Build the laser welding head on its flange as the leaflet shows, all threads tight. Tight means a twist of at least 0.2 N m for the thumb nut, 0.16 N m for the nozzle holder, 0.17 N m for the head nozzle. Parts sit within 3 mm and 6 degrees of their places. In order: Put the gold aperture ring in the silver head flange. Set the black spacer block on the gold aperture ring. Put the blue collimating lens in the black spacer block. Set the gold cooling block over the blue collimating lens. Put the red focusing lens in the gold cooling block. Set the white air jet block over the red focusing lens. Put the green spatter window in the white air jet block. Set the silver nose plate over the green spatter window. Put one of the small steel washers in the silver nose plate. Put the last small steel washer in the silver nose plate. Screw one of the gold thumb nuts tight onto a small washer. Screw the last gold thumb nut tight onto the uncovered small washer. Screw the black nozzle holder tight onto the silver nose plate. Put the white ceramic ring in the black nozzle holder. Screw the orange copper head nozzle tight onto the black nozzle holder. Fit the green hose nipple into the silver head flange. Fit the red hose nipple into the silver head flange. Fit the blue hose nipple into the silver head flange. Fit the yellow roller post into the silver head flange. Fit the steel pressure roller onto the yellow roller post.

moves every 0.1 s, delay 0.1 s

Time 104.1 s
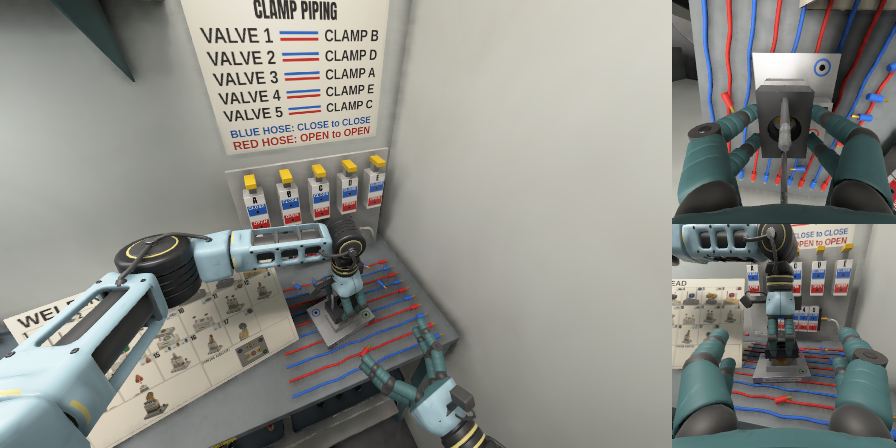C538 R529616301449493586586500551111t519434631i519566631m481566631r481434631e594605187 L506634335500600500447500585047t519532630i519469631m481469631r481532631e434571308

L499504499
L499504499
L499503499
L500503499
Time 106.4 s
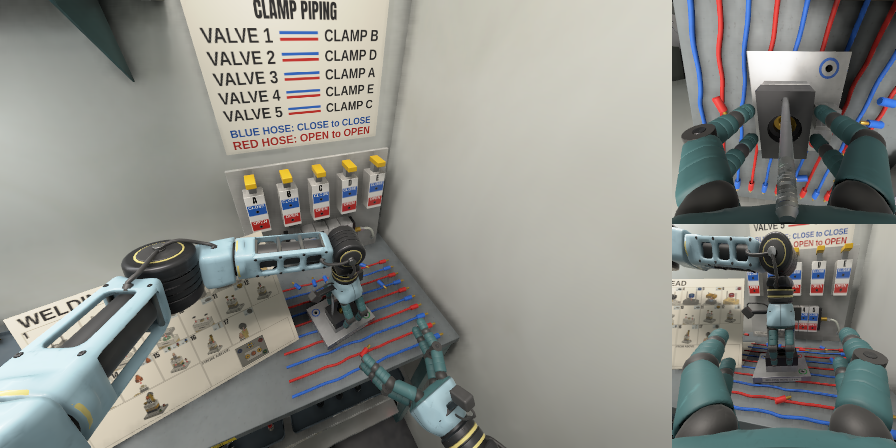C538 R529616301449493586586500551111t519434631i519566631m481566631r481434631e594605187 L506639335500600500447500585064t519541630i519460631m481460631r481540631e435573307

hold
Lt500500501
L499495500
L499490500
L499483500
L499477499
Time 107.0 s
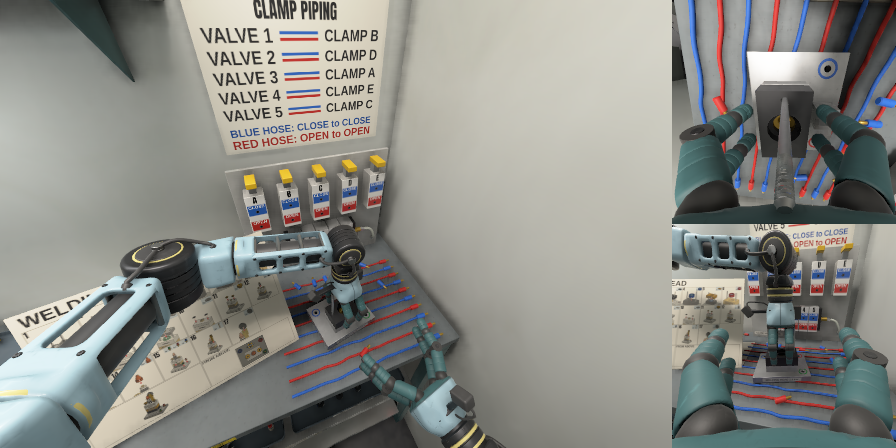C538 R529616301449493586586500551111t519434631i519566631m481566631r481434631e594605187 L506638335500600500447500585065t519541631i519460631m481460631r481541631e435572308

L499469499
L499462500
L500457500
L501454499
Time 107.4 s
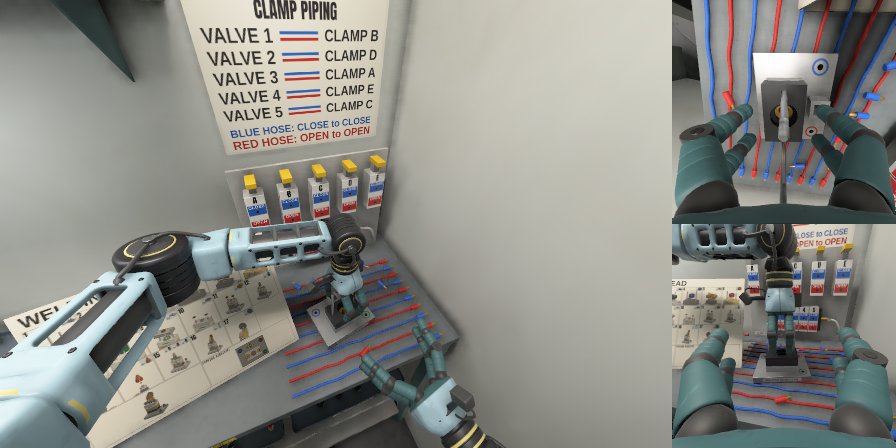C538 R529616301449493586586500551111t519434631i519566631m481566631r481434631e594605187 L506628336500600500447500585065t519541631i519460631m481460631r481541631e434568308

L501453498
L499454496i500501500m500501500r500499500
L494458492t500495500i500509500m500509500r500491500
L487462486i500505500m500505500r500495500
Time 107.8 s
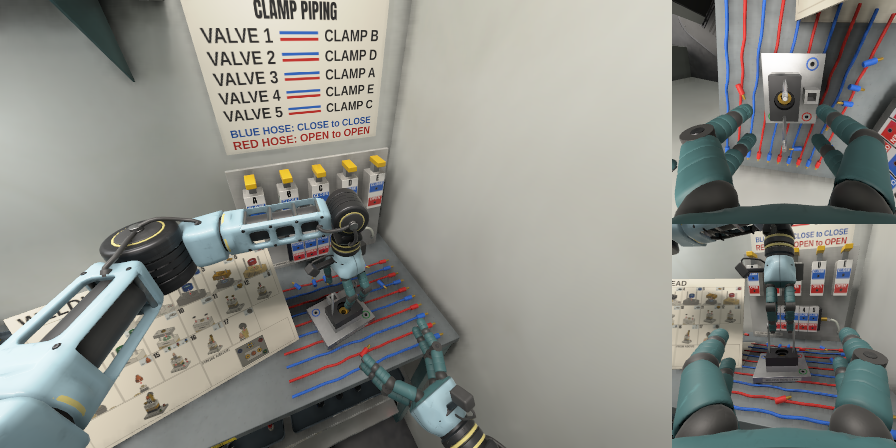C538 R529616301449493586586500551111t519434631i519566631m481566631r481434631e594605187 L506612335500600500447500585063t519540631i519461631m481461631r481539631e433562309

L481467480t500495500r500496500
L476471475t500495500i500507500m500507500r500493500
L473474472t500486498i500522496m500522496r500478496
L471476471t500495500i500505500m500505500r500495500
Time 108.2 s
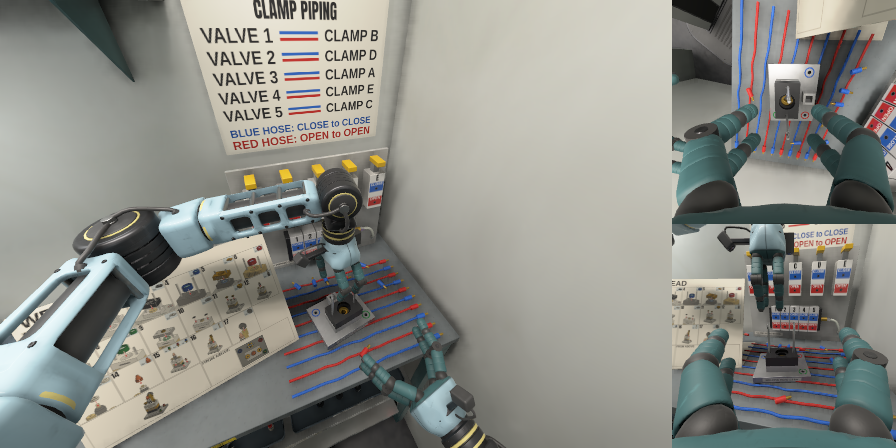C538 R529616301449493586586500551111t519434631i519566631m481566631r481434631e594605187 L501603329500600501447500585050t519534631i519468631m481468631r481532631e426558308

L471477471t500497500i500504500m500504500r500496500
L472477471499501501500t500494500i500505500m500505500r500495500
L474479474t500498500i500498501m500498501r500502501
L478482478t500500501i500499501m500499501r500501501
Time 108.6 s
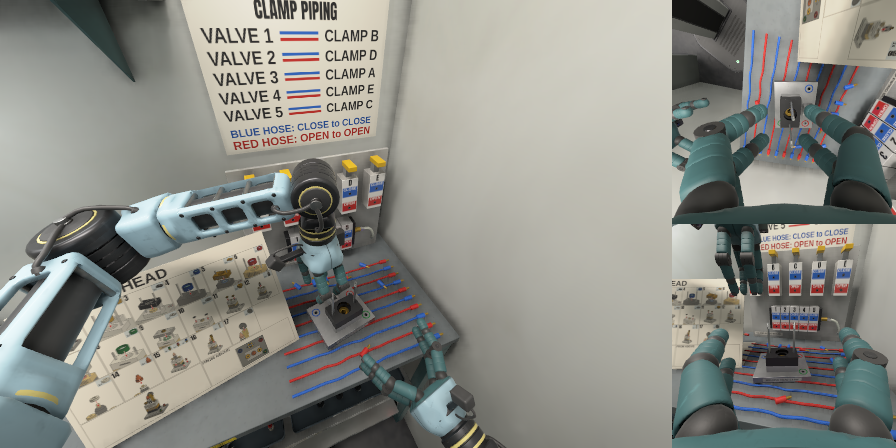C538 R529616301449493586586500551111t519434631i519566631m481566631r481434631e594605188 L492596321500600501447499585031t519525631i519478630m481478630r481523630e417556305

L483486483t500501500i500496501
L488490487m500498500
L492494491i500499500m500499500r500501500
L496497495500500501500
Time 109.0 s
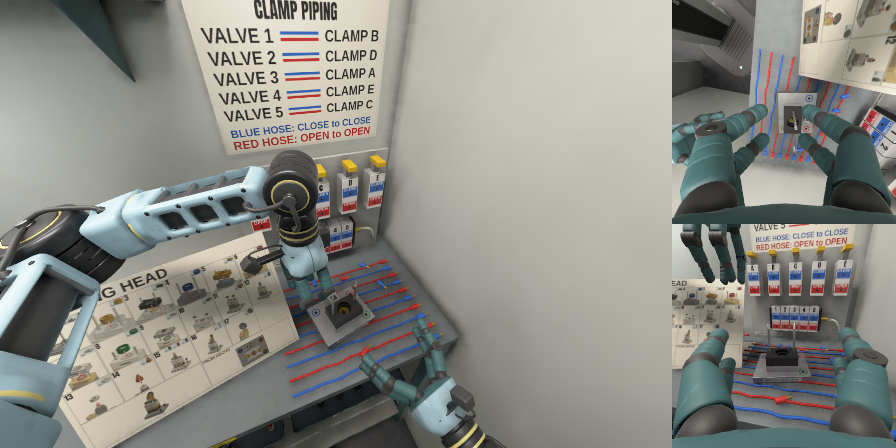C538 R529616301449493586586500551111t519434631i519566631m481566631r481434631e594605188 L487592316500600501448499585035t519526631i519475631m481475631r481525631e413555303

hold
hold
hold
hold
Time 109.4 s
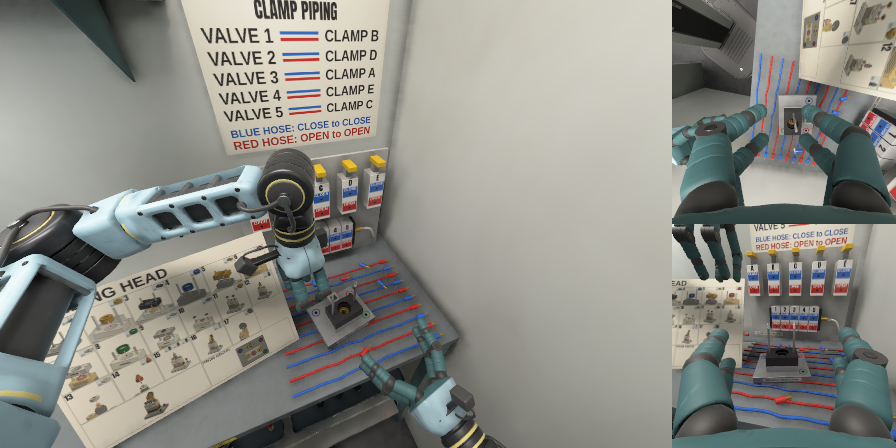C538 R529616301449493586586500551111t519434631i519566631m481566631r481434631e594605188 L486591315499600501448499585035t519525631i519475631m481475631r481526631e413554303

hold
B497505500
B492514500
B486524500
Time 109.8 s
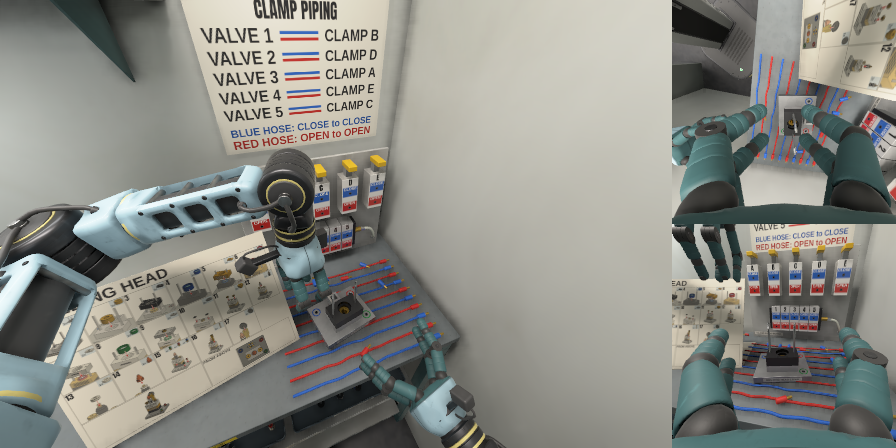C538 R528616300449493586586501551111t519434631i519566631m481566631r481434631e593605187 L486591315498600500448499585035t519525631i519475631m481475631r481526631e412554303

B480533501
B475541501
B472548501
B469553501
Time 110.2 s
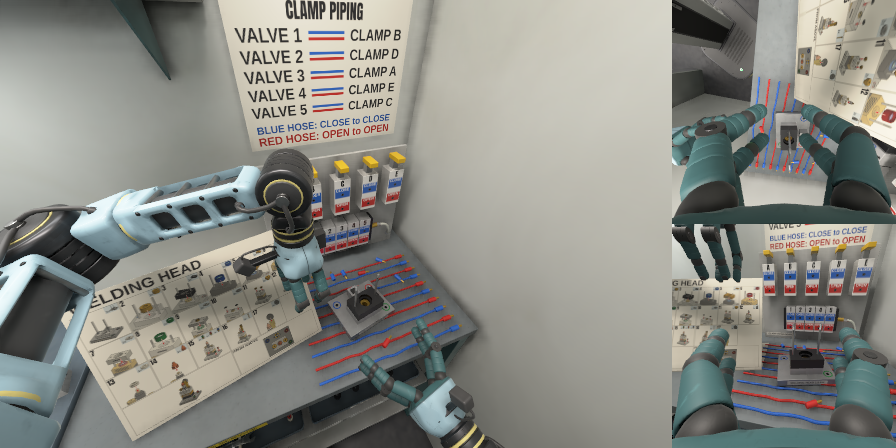C538 R529616301449493586586500551111t519434631i519566631m481566631r481434631e597605189 L486591315499600501448499585035t519525631i519475631m481475631r481526631e415554304

B466557501
B465558501
B466558501
B467557501
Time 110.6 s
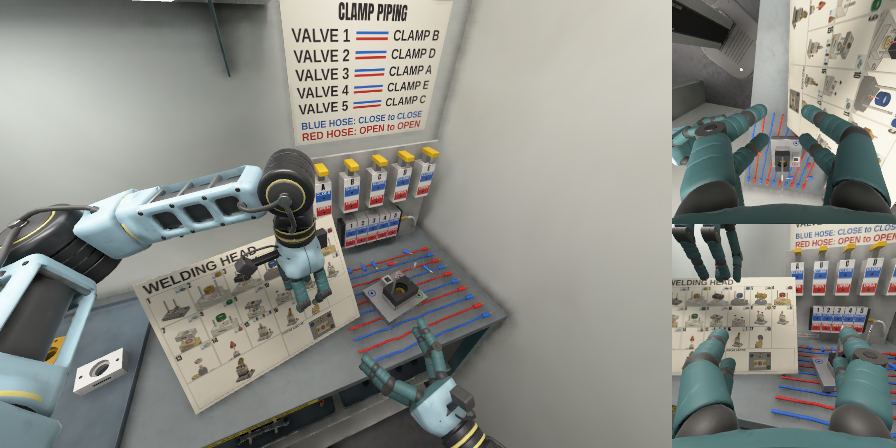C538 R529616301449493586586500551111t519434631i519566631m481566631r481434631e594605188 L486591315499600501448499585035t519525631i519475631m481475631r481526631e413554303

B468554500
B471548500
B475541501
B480534501
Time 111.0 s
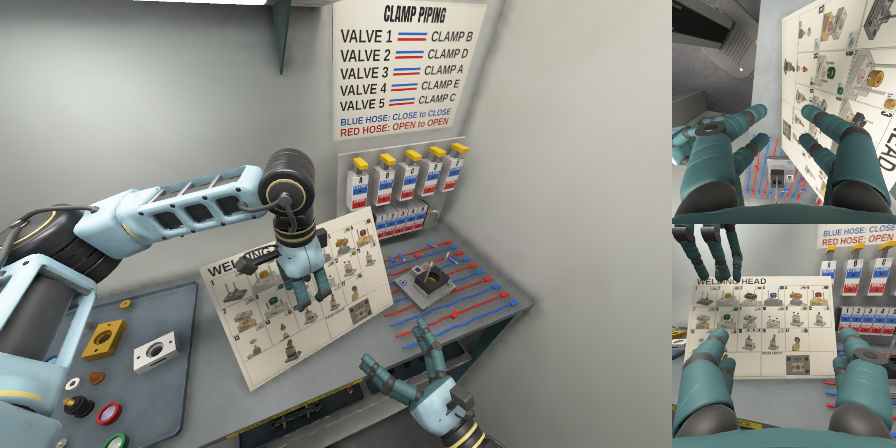C538 R530616301449493586586500551111t519434631i519566631m481566631r481434631e595605188 L487591315499600501448499585035t519525631i519475631m481475631r481526631e414554303

B486525500
B492515500
hold
hold
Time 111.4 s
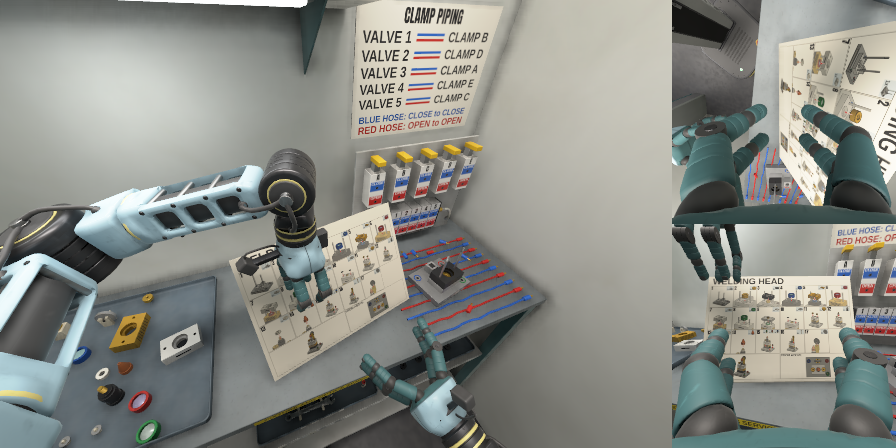C538 R530616301449493586586500551111t519434631i519566631m481566631r481434631e595605188 L487591315499600501448499585035t519525631i519475631m481475631r481526631e414554303

hold
hold
hold
hold
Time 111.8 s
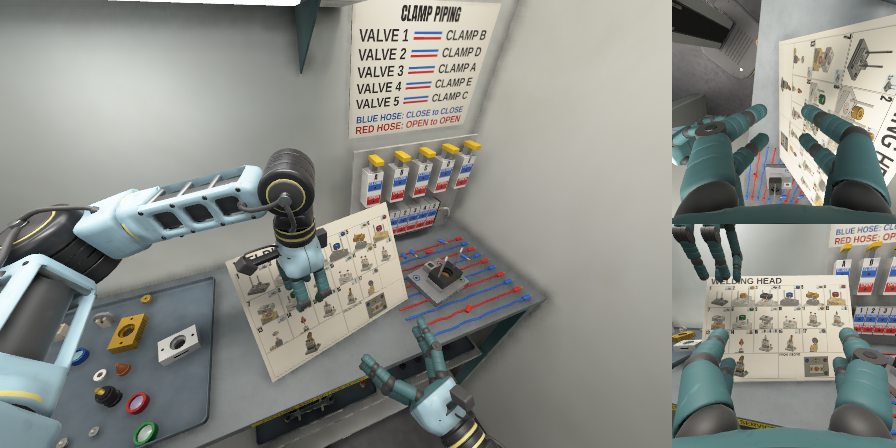C538 R529616301449493586586500551111t519434631i519566631m481566631r481434631e594605187 L486591315499600500448499585035t519525631i519475631m481475631r481526631e413554303

hold
hold
hold
hold
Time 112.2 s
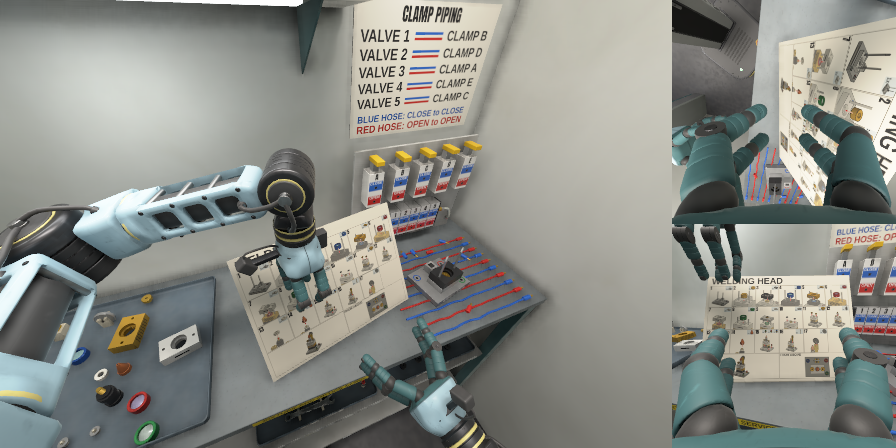C538 R529616301449493586586500551111t519434631i519566631m481566631r481434631e594605188 L486591315499600500448499585035t519525631i519475631m481475631r481526631e413554303

hold
L494498498
L489496497e489493494
L480493495
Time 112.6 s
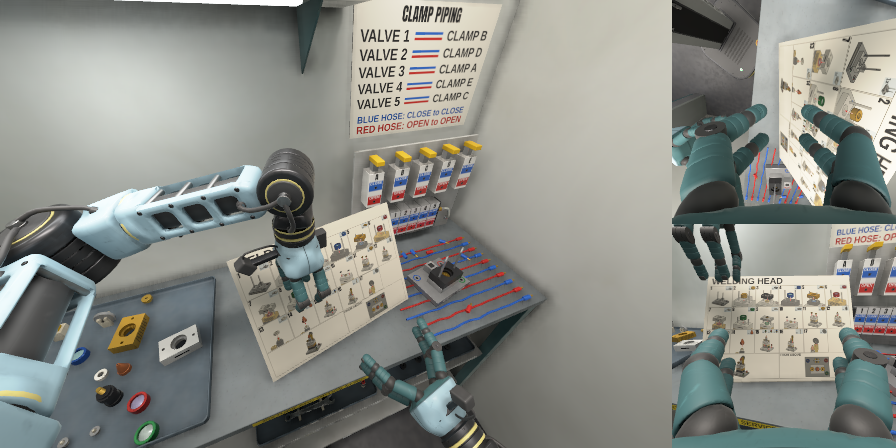C538 R529616301449493586586500551111t519434631i519566631m481566631r481434631e594605188 L485591315499600501448499585035t519526631i519475631m481475631r481526631e412554302

L472490494e475488484
L463487492
L455484491
L450482489
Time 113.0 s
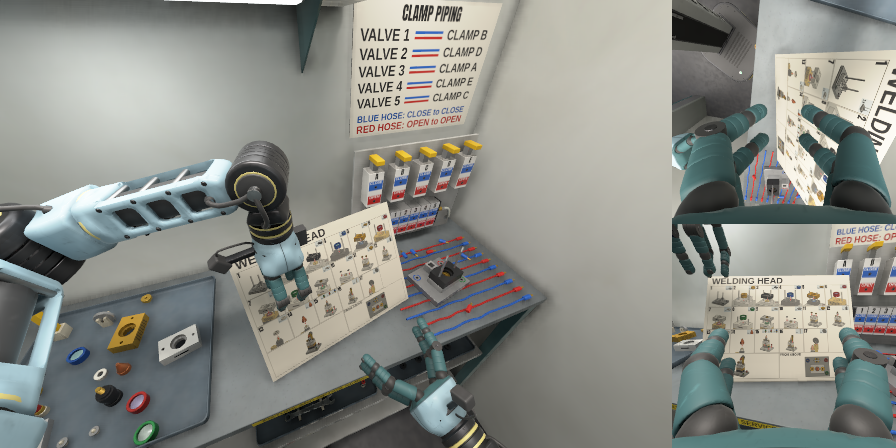C538 R529615301449493586586500551111t519434631i519566631m481566631r481434631e594605187 L473586313500600501448499585035t519526631i519475631m481475631r481526631e402551296

L447482488
L445485489
L443490490
L442497493
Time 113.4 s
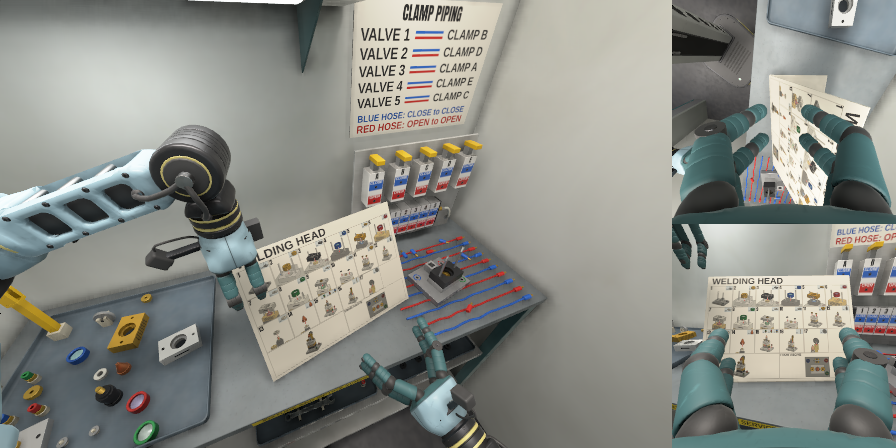C538 R529615301449493586586500551111t519434631i519566631m481566631r481434631e594605188 L456582310500600501448499585035t519526631i519475631m481475631r481526631e390551284

L441503495
L441506496
L442508495
L442508495
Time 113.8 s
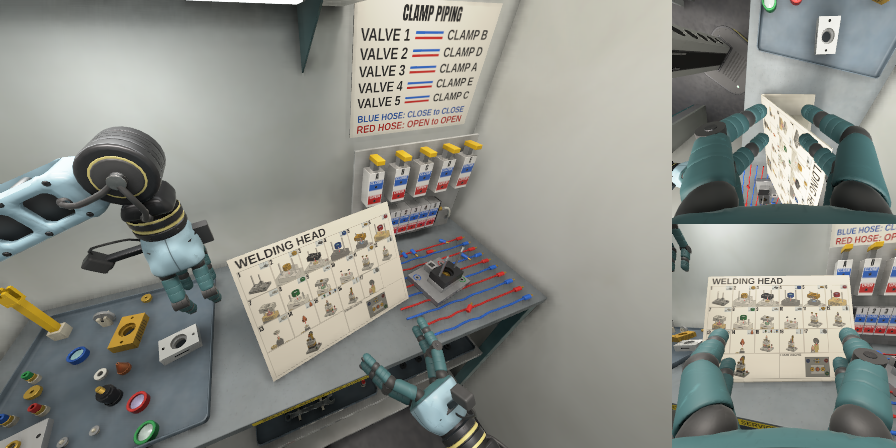C538 R529615301449493586586500551111t519434631i519566631m481566631r481434631e595605188 L438584309500600501448500585035t519526631i519475631m481475631r481526631e380553268

L442508495
L441508496
L441509497
L441513498
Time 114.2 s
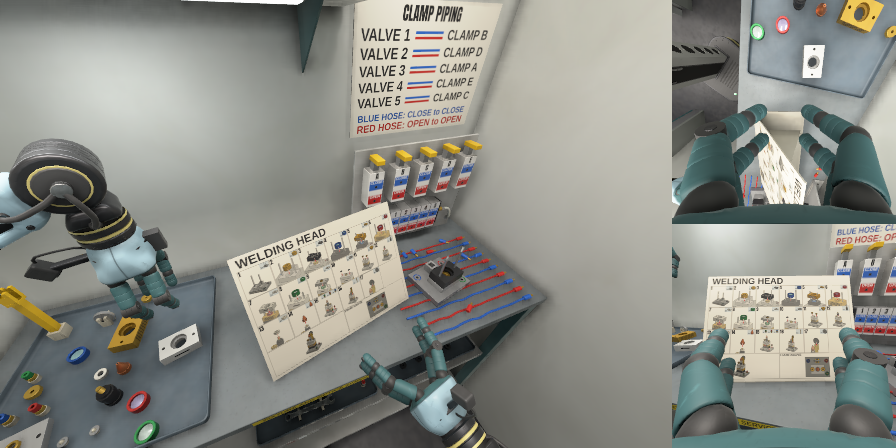C538 R529615301449493586586500551111t519434631i519566631m481566631r481434631e595605188 L420587308500600500448500585035t519526631i519475631m481475631r481526631e376554251

L443517498
L445522500
L447525501
L447527502
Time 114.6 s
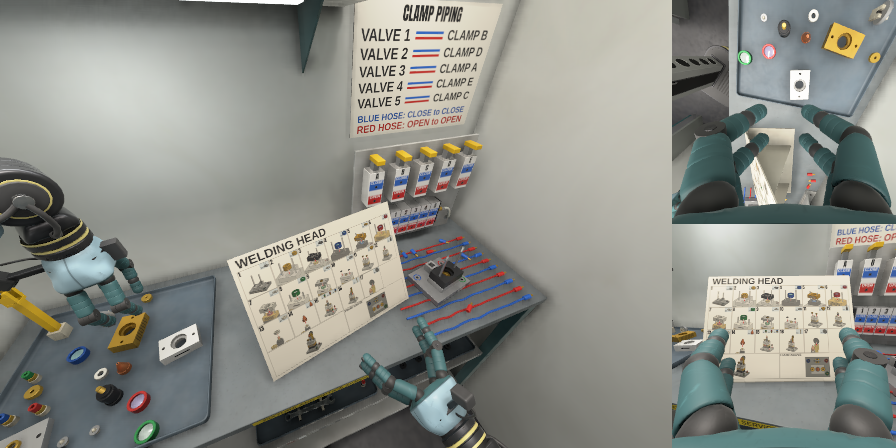C538 R529615301449493586586500551111t519434631i519566631m481566631r481434631e595605188 L405592308500600500448500585035t519526631i519475631m481475631r481526631e375554240

L447528502
L446528501
L446529501e501500487
L446529501
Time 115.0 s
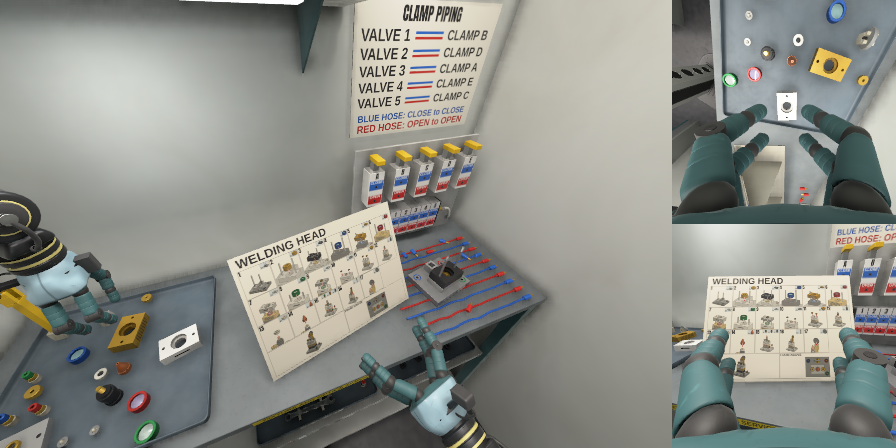C538 R529615301449493586586500551111t519434631i519566631m481566631r481434631e595605188 L388601309500600500448500585035t519526631i519475631m481475631r481526631e376553234

L447530500
L447529499
L447529498
L447528498
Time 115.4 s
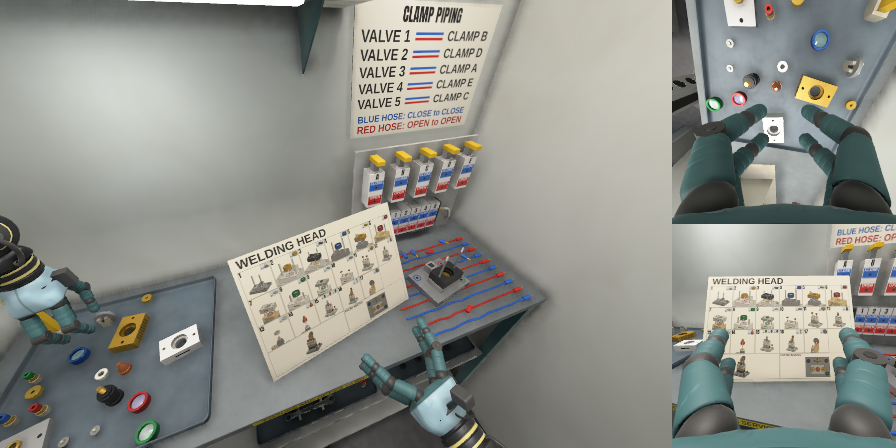C538 R529616301449493586586500551111t519434631i519566631m481566631r481434631e595605188 L372611309500600500448500585035t519526631i519475631m481475631r481526631e376553233

L447528498500501502500e499504507
L447528499
L449529500
L455532501
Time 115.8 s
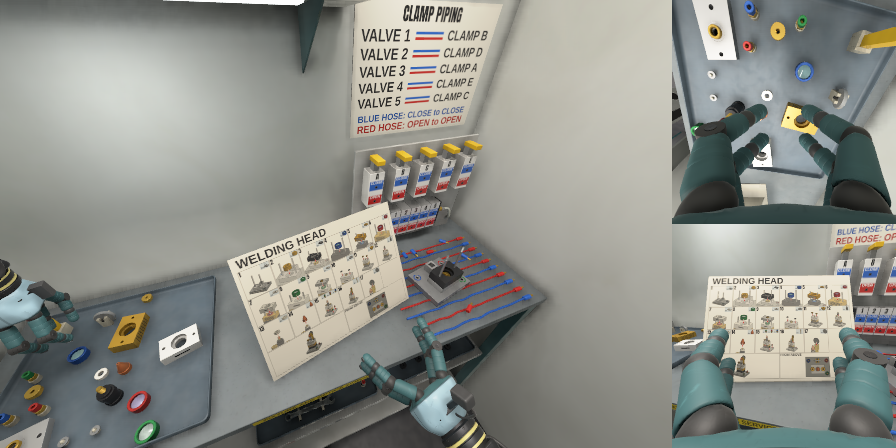C538 R529615301449493586586500551111t519434631i519566631m481566631r481434631e595605188 L354621309500600500449500586035t519526631i519475631m481475631r481526631e375554236

L465535501
L477536502
L486534502
L493529502501500501500
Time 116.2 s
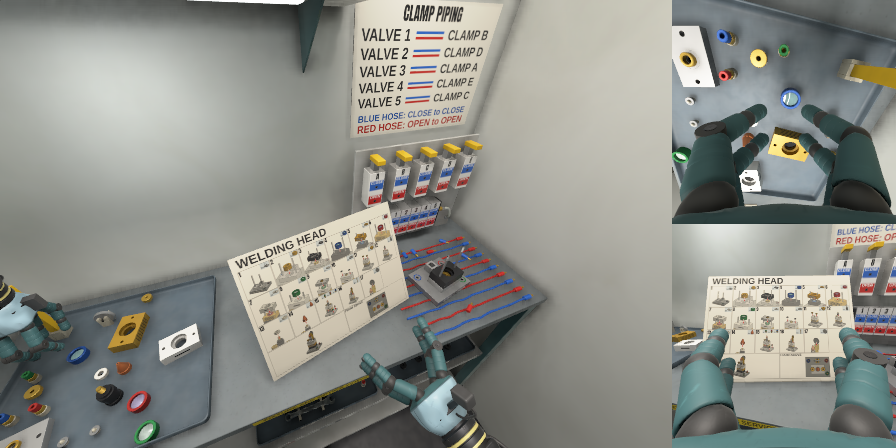C538 R529615301449493586586500551111t519434631i519566631m481566631r481434631e595605188 L347631310500600500449500586035t519526631i519475631m481475631r481526631e375555242

L497523501
L499514501
L500507500
hold
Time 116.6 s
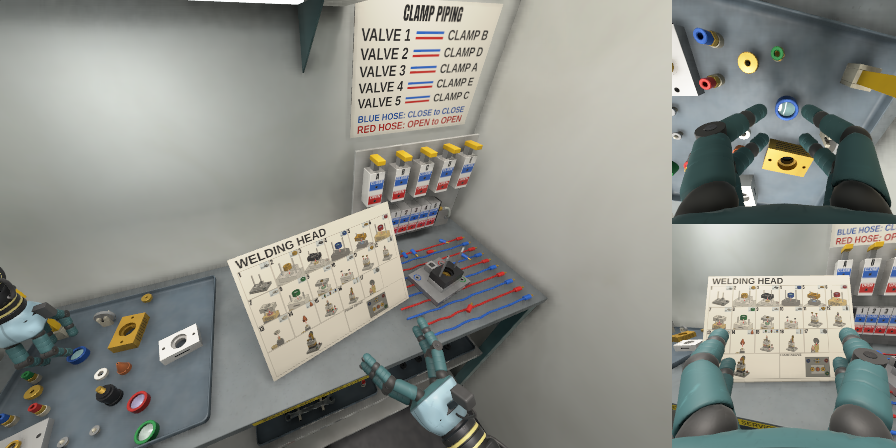C538 R529615301449493586586500551111t519434631i519566631m481566631r481434631e595605188 L346637310500600500449499586035t519526631i519475631m481475631r481526631e375556244

hold
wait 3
L502499500
L503499500
hold
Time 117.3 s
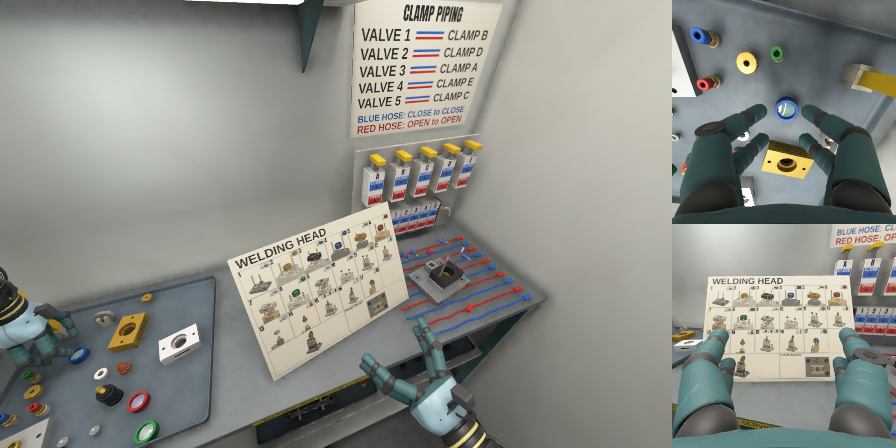C538 R529615301449493586586500551111t519434631i519566631m481566631r481434631e595605188 L346637310499600501449499586035t519526631i519475631m481475631r481526631e375556244

hold
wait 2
L501500500
L501501500
L500504500
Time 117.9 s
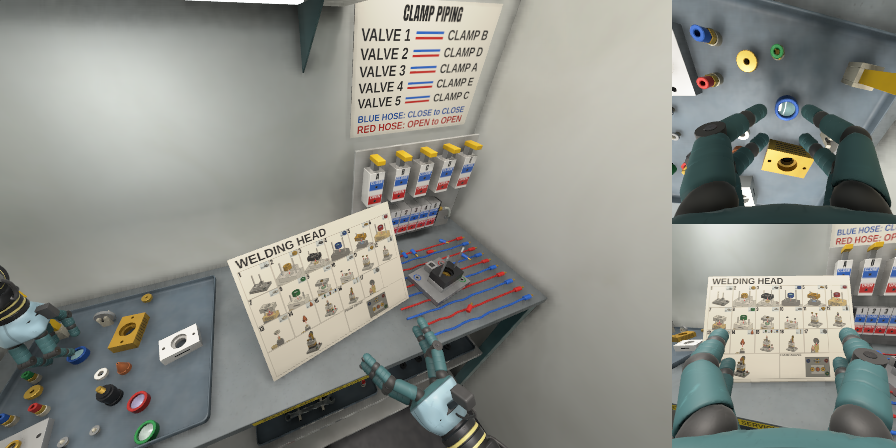C538 R529615301449493586586500551111t519434631i519566631m481566631r481434631e595605188 L346637310499600501449499586035t519526631i519475631m481475631r481526631e375556244

L500506500
L500509500
L500510500
L500512501
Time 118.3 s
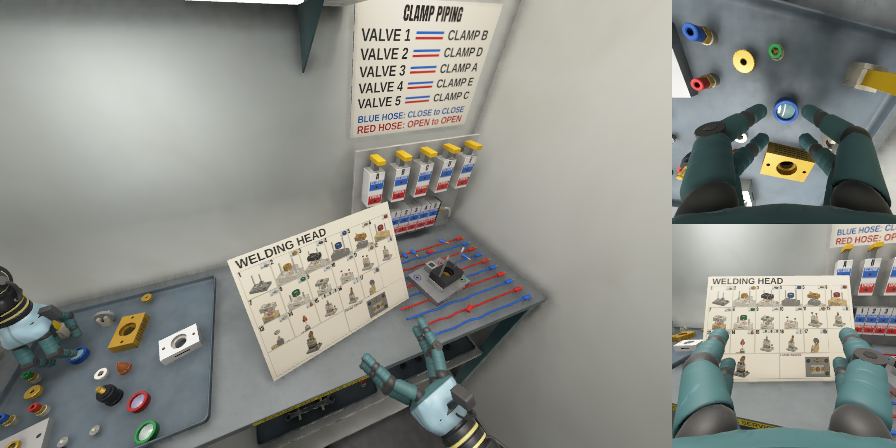C538 R529615301449493586586500551111t519434631i519566631m481566631r481434631e595605188 L346640311499600501449499586035t519526631i519475631m481475631r481526631e375556246

L500512501
L501513501
L501512501
L501512500
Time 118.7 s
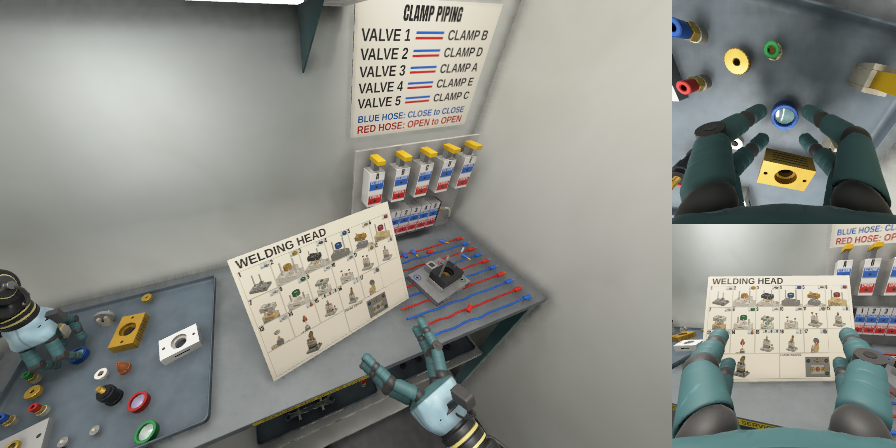C538 R529615301449493586586500551111t519434631i519566631m481566631r481434631e595605188 L346644311499600500449499586035t519526631i519475631m481475631r481526631e375557248

L500512500
L501511500
L501509500
L501507499
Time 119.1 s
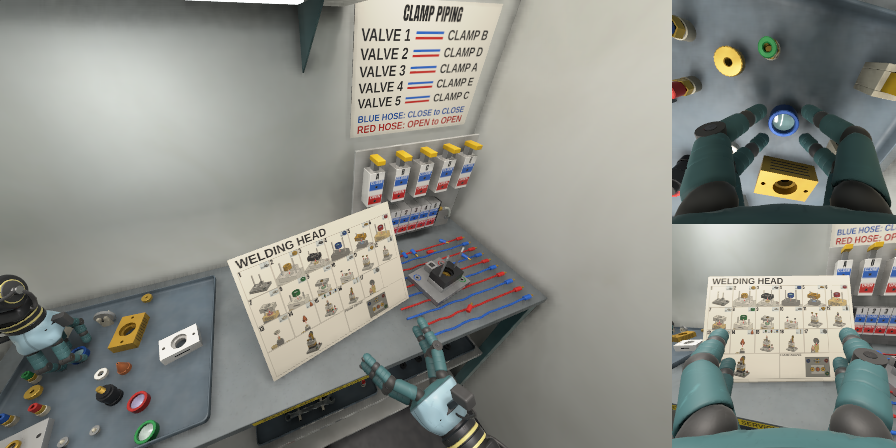C538 R529615301449493586586500551111t519434631i519566631m481566631r481434631e595605188 L346648311499600500449499586035t519526631i519475631m481475631r481526631e376558250

L501505499
hold
hold
hold
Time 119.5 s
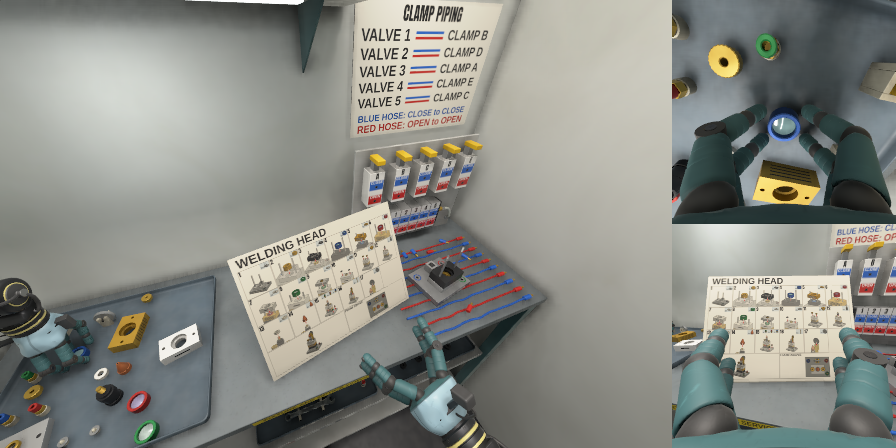C538 R529615301449493586586500551111t519434631i519566631m481566631r481434631e595605188 L346649311499600501449499586035t519526631i519475631m481475631r481526631e376558251

hold
Lt500498499i500504499m500503499r500497499
Lt500493498i500512497m500512497r500488497
Lt500498500i500505499m500505499r500495499
Lt500492499i500512497m500512497r500487497
Lt500501502i500496502m500496502r500504502
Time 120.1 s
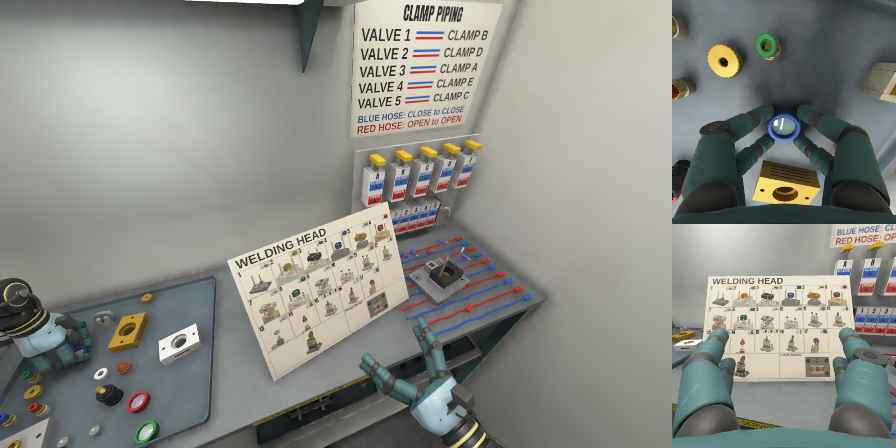C538 R529615301449493586586500551111t519434631i519566631m481566631r481434631e595605188 L346649311499600501449499586022t519521630i519482629m481482629r481518629e376558251

Lt500502501
Lt500498501i500496502m500496502r500505502
Lm500498501
hold
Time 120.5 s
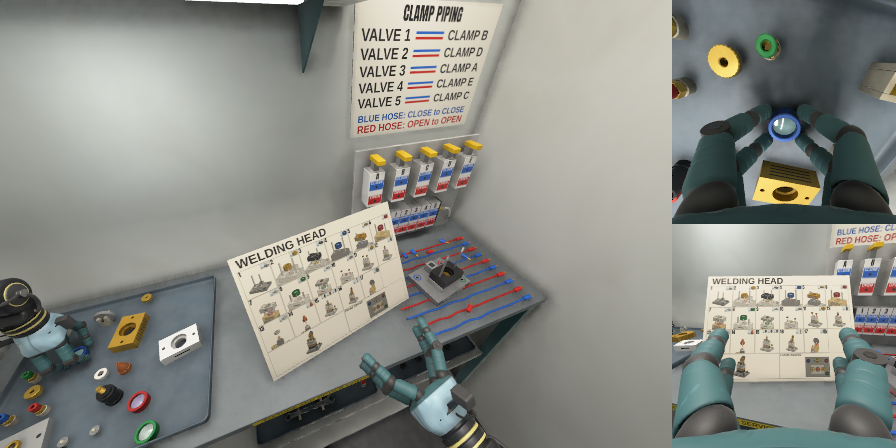C538 R529615301449493586586500551111t519434631i519566631m481566631r481434631e595605188 L346649311499600501449499586023t519518631i519480631m481479631r481521631e376558251

Lt500495500
Lt500495500
Lt500495500
Lt500495500
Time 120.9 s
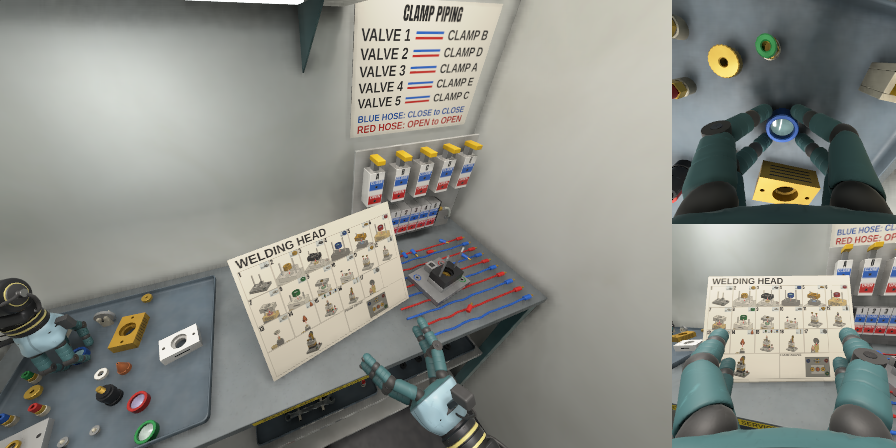C538 R529615301449493586586500551111t519434631i519566631m481566631r481434631e595605188 L346649311499600501449499586017t519513631i519480631m481479631r481521631e376558251

Lt500495500
Lt500499500i500501500m500502500r500499500
Lt500495498i500511497m500511497r500489497
Lt500490495i500519493m500520493r500481494
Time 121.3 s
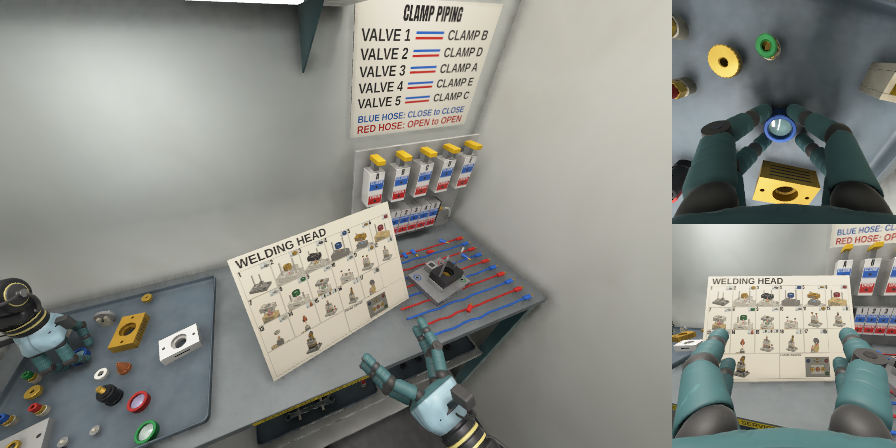C538 R529615301449493586586500551111t519434631i519566631m481566631r481434631e595605188 L346649311499600501449499586013t519510631i519481631m481480631r481519631e376558251

Lt500486493i500523490m500523490r500478491
Lt500487493i500517492r500483492
Lt499493496i500507497m500516493r500488494
Li500508497m500515494r500488495
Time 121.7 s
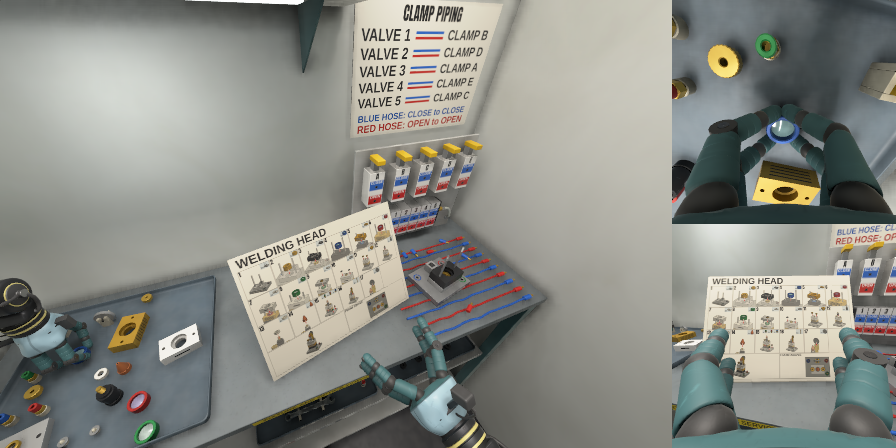C538 R529615301449493586586500551111t519434631i519566631m481566631r481434631e595605188 L346649311499600501449499586000t520504628i519491628m481484630r481514630e376558251

Re499495501 L501496500e500495502
L500490499t499496498
L500482499
L500474497
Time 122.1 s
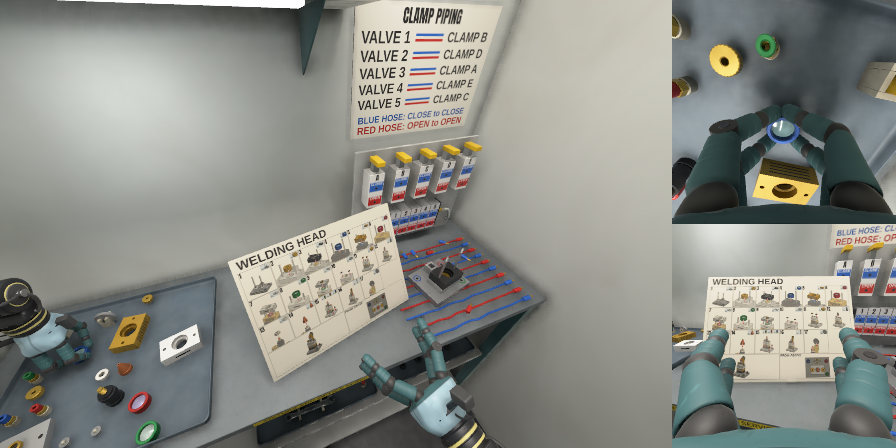C538 R529617301449493586586500551111t519434631i519566631m481566631r481434631e595605188 L346649311499600501449499586000t520505628i519491628m481484630r481515630e376558250

L502465498
L503457499i500509495m500516493r500486494
L512454499t499494497i500511494m500518492r500483493
L524456498t499492496i500514493m500521490r500481491
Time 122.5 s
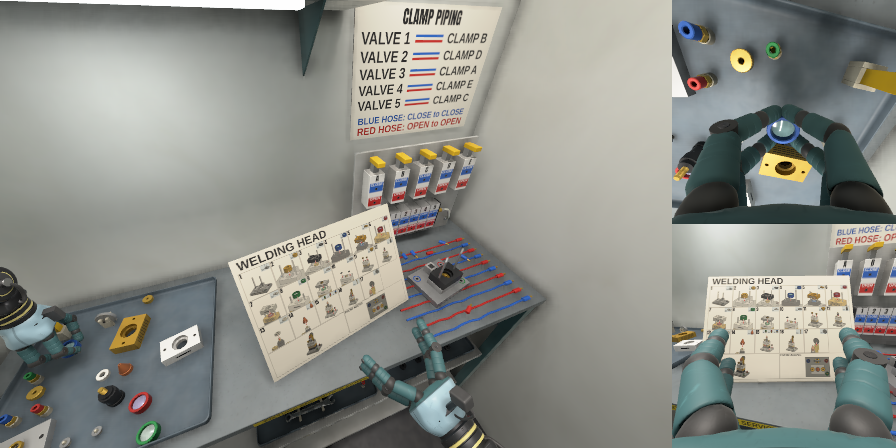C538 R529617301449493586586500551111t519434631i519566631m481566631r481434631e595605188 L346637311499600501448499586000t520505628i519491628m481484630r481515630e375556245

L537459497i500515493m500522490r500480491
L546462496t499491496
L550463496m500521490
L551464494e502496481
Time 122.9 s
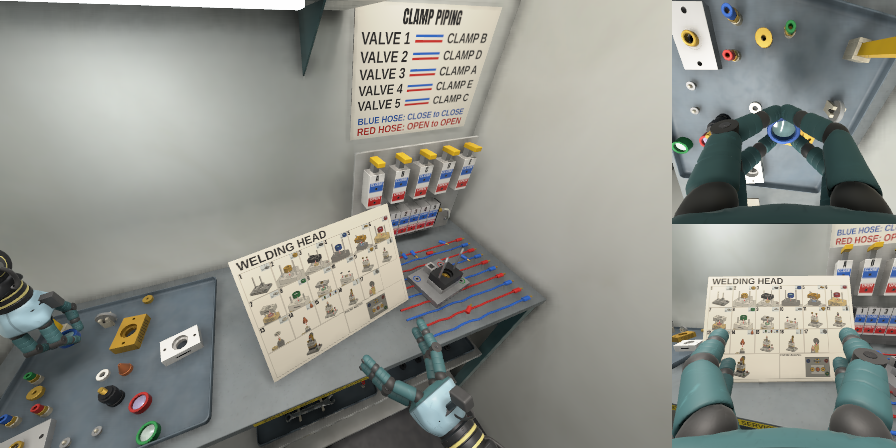C538 R529617301449493586586500551111t519434631i519566631m481566631r481434631e595605188 L359625311498600501448498586000t520500626i519492628m481486630r481516630e375553237

Re500500500 L551464494
L552465495e501500488
L553465496
L553467497
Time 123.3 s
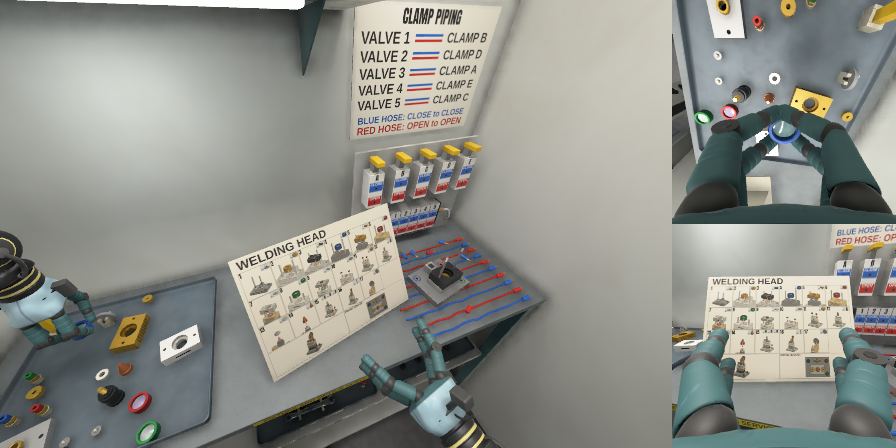C538 R529617301449493586586500551111t519434631i519566631m481566631r481434631e594605188 L374614309498600501449498586000t520500626i519492628m481486629r481516630e376552233

L553467497
L552467497
L551466497
L551466497
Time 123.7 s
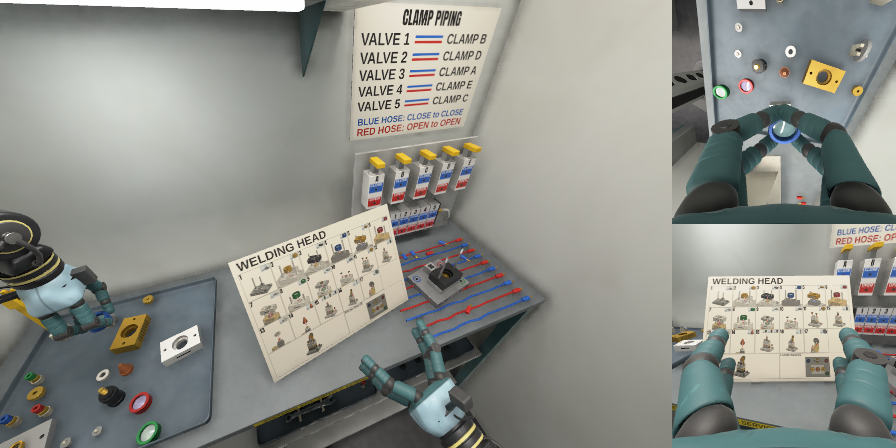C538 R529617301449493586586500551111t519434631i519566631m481566631r481434631e594605188 L392602309498600501448498586000t520500626i519492628m481486629r481516630e376552233

L550467497
L551467497e498505523
L551468497
L554471497
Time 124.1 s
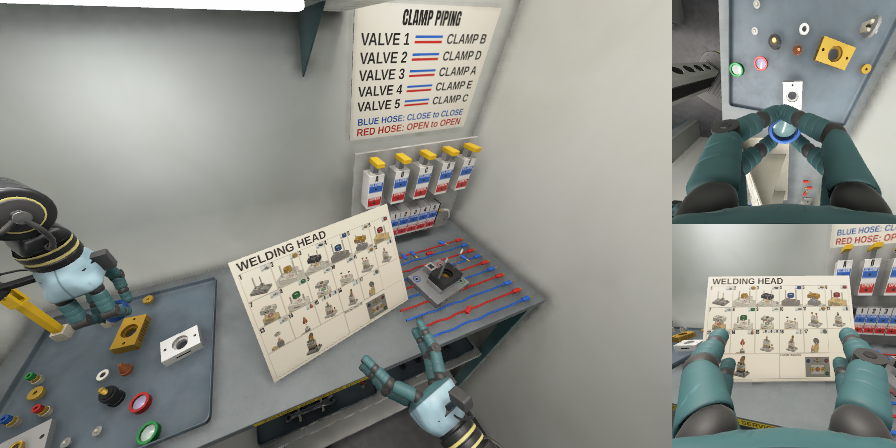C538 R529617301449493586586500551111t519434631i519566631m481566631r481434631e594605188 L407592308498600501448498586000t520500626i519492628m481486629r481516630e375553239

L556475498
L558481499
L559486500
L559489500
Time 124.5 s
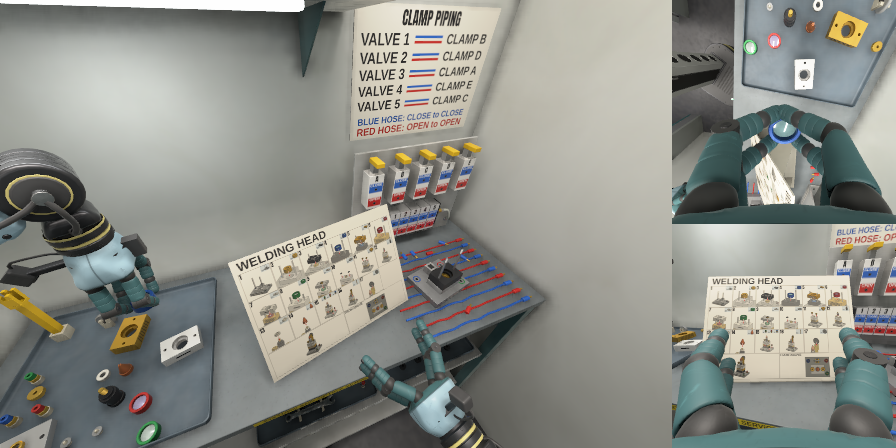C538 R529617301449493586586500551111t519434631i519566631m481566631r481434631e594605188 L422587308498600501448498586000t520500626i519492628m481486629r481516630e376554251

L560491501
L561491500
L561491500
L561490500
